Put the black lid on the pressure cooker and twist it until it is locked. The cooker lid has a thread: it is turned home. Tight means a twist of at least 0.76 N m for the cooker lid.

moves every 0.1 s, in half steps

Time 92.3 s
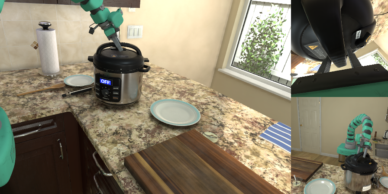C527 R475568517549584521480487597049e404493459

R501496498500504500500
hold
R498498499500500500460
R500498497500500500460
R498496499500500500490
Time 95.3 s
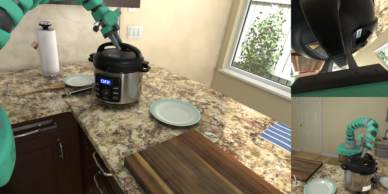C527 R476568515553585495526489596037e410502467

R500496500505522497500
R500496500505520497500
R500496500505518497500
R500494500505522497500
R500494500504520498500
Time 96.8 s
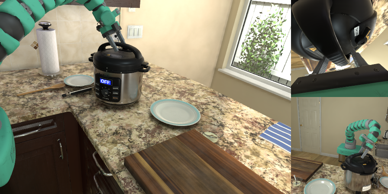C527 R476568515553584486544487589069e415507470

R498488499504498501500
R496476499506494502500
R493462499510490503500
R490456502515486504500
R485438496520482507500
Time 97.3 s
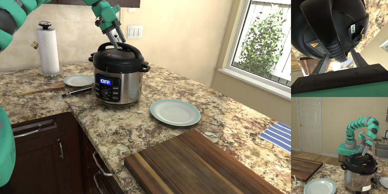C527 R475562516551586497538481590069e411499465

R478430492522480508500
R473428485523478509500
R468434478522478511500
R462448465522478511500
R460464458519480511500
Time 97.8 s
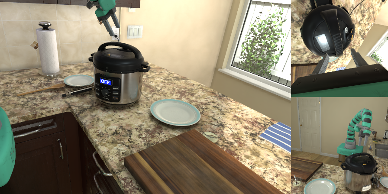C527 R468545511540588527522463590069e401478448

R462478458515484510500
R470488467512486508500
R478496476506490505500
R488496487503496503500
R495500493
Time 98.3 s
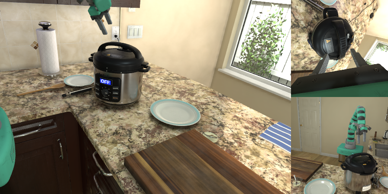C527 R460543503530586541514454587069e399471434

R500498497499500502500
hold
R498498499
hold
hold
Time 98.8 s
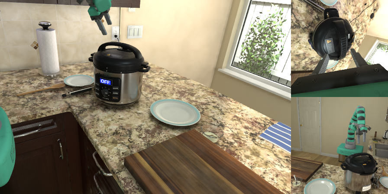C527 R460543503530587540515454588069e399471434

hold
hold
hold
hold
hold
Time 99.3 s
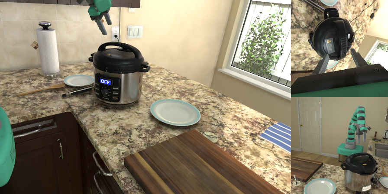C527 R460543503530587540515454588069e399471434

hold
hold
hold
hold
hold
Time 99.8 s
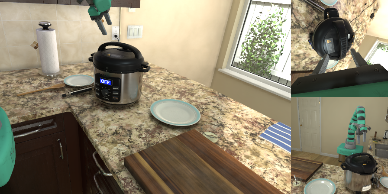C527 R460543503530587540515454588069e399471434

hold
hold
hold
hold
hold
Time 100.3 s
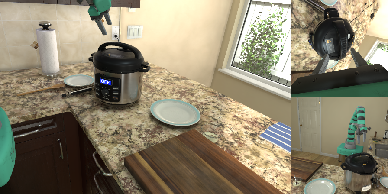C527 R460543503530587540515454588069e399471434

done
